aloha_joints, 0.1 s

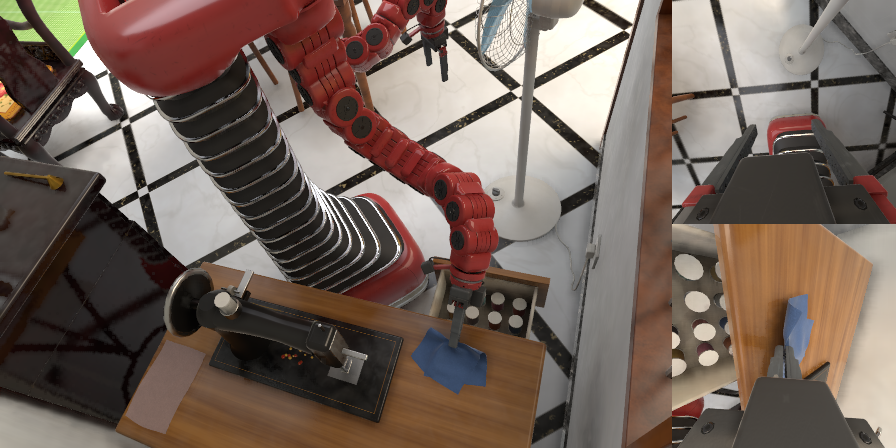R joints 80 6 -12 24 -59 -29 -38, 97 -680 766, -51 -43 -74, -57 -48 67, 2. L joints 0 7 -30 27 -67 -39 -17, 499 61 774, 0 0 -100, 0 -100 0, 80. Torso joints 656. Camera -41 -1014 1811, 3 58 -81, 88 -40 -26
[-0.006, 0.118, -0.523, 0.468, -1.168, -0.686, -0.290, 1.00, 1.391, 0.112, -0.206, 0.411, -1.026, -0.511, -0.670, 0.03, 0.656]

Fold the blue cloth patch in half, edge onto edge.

[-0.005, 0.118, -0.523, 0.468, -1.168, -0.686, -0.290, 1.00, 1.328, 0.107, -0.200, 0.407, -1.086, -0.511, -0.586, 0.06, 0.656]
